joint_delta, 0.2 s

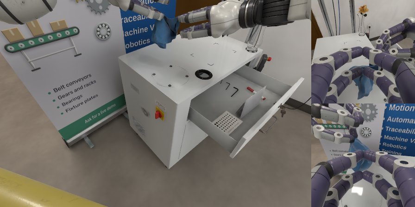R joints 126 16 -135 84 -133 -19 -13, 898 113 1131, 38 85 -35, 91 -41 0, 0, tips 30 -9 235, 29 14 235, -29 8 236, -29 -11 235. L joints 99 53 -83 93 -68 39 -107, 910 226 1189, 57 -72 -40, -79 -62 0, 0, tips 29 7 236, 29 -12 236, -29 -13 236, -29 12 236. Torso joints 530. Camera 149 23 1397, 67 20 -71, 29 -96 0

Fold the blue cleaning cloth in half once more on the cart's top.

R594415393462447423669500t500517492i500477489m500477489r500522489 L487472535436572571399500t500483492i500525488m500524489r500476489
